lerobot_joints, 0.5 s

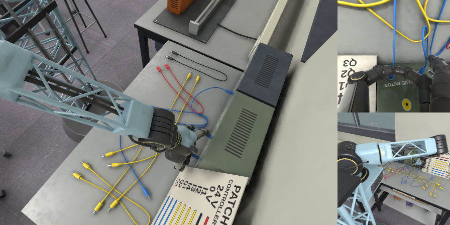R joints 55 90 50 77 -72 27 -74, 836 -270 57, 37 18 -91, 3 98 21, 0, tips 0 -11 159, 30 95 176, 0 7 161, -30 94 176. Torso joints 859. Camera 812 -469 712, -15 44 -89, 93 37 3
{"j1.pos": 55.2, "j2.pos": 90.2, "j3.pos": 50.2, "j4.pos": 76.5, "j5.pos": -71.9, "j6.pos": 27.5, "j7.pos": -74.3, "grip.pos": 0, "thumb_x.pos": 0.0, "thumb_y.pos": -11.2, "thumb_z.pos": 158.9, "index_x.pos": 30.3, "index_y.pos": 95.2, "index_z.pos": 175.9, "middle_x.pos": 0.0, "middle_y.pos": 6.9, "middle_z.pos": 161.4, "ring_x.pos": -30.3, "ring_y.pos": 94.3, "ring_z.pos": 176.1, "t1.pos": 859.3}

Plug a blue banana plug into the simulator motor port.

{"j1.pos": 54.5, "j2.pos": 91.1, "j3.pos": 51.0, "j4.pos": 74.5, "j5.pos": -71.0, "j6.pos": 28.2, "j7.pos": -75.8, "grip.pos": 0, "thumb_x.pos": 0.0, "thumb_y.pos": 3.7, "thumb_z.pos": 148.7, "index_x.pos": 30.3, "index_y.pos": 95.4, "index_z.pos": 175.8, "middle_x.pos": 0.0, "middle_y.pos": -17.2, "middle_z.pos": 143.5, "ring_x.pos": -30.3, "ring_y.pos": 94.9, "ring_z.pos": 176.0, "t1.pos": 859.3}
